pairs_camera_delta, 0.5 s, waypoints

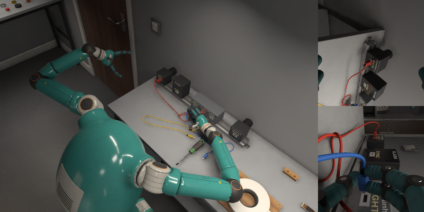R 176 21 1441, -46 -60 65, -9 -70 -71, 5, tips 0 -22 146, 12 0 139, -12 -1 139. L -212 -251 1524, 70 21 69, 42 -89 -16, 126, tips 0 75 145, 12 -74 147, -12 -74 147. Base. Camera 1165, 0 -66 -75

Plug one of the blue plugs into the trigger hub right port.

R: position x=+12 y=-8 z=+8 rotation rx=-0.8 ry=+1.2 rz=-0.3 grip=-5 thumb thumb_x=+0 thumb_y=+22 thumb_z=-8 index index_x=+0 index_y=-15 index_z=-10 middle middle_x=+0 middle_y=-13 middle_z=-8 | L: position x=+0 y=+0 z=+1 rotation rx=+0.1 ry=-0.1 rz=+0.3 | base forward=+0 left=+0 turn_left=+0.0
